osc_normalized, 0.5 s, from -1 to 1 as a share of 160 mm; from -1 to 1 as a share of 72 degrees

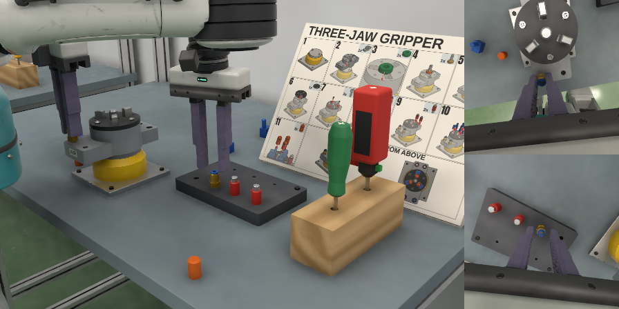R 439 -105 68, 0 -1 -100, -56 83 0, 31. L 248 85 115, 1 0 -100, 19 -98 0, 16. Base. Camera 53 -853 414, 46 81 -37, 86 -50 -3

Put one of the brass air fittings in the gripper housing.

[0.000, 0.000, 0.000, 0.000, 0.000, 0.000, 0.52, 0.000, 0.000, 0.000, -0.003, -0.001, -0.506, 0.84, 0.000, 0.000, 0.000]
